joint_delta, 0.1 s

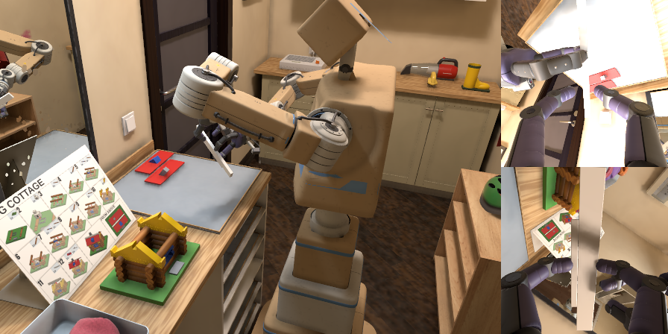R joints 68 41 -100 123 9 -26 35, 401 9 239, 48 84 -26, -32 44 84, 27, tips 0 -22 130, 0 21 131. L joints 113 17 -94 108 -59 -1 62, 418 2 298, 32 -45 -83, 60 78 -20, 24, tips 0 21 146, 0 -20 146. Torso joints 521. Base. Camera -72 1115 841, 26 -84 -48, -95 -31 3

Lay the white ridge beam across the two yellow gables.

R500500500500500500500485t500506498i500491496 L475486489476514483487501t500500500i500500500 B500500500
